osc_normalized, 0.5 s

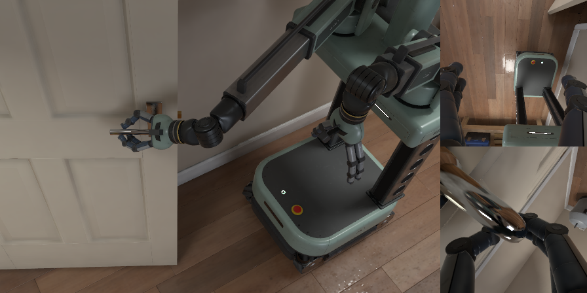R 847 -97 1021, 60 -69 -40, 36 68 -63, 7, tips 0 -15 144, 12 2 144, -12 15 147. L 465 274 1117, 0 0 -100, 0 -100 0, 126, tips 0 75 145, 12 -74 147, -12 -74 147. Camera 1131 699 2091, -36 -48 -80, -85 52 7

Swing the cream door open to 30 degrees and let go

[-0.163, 0.385, 0.147, 0.000, 0.000, 0.000, -0.13, 0.000, -0.165, 0.008, 0.000, 0.254, 0.011, 0.000, 0.164, 0.000, 0.000, 0.001, 0.000, 0.000, 0.000, 0.000, -1.00, 0.000, 0.000, 0.000, 0.000, 0.000, 0.000, 0.000, 0.000, 0.000]
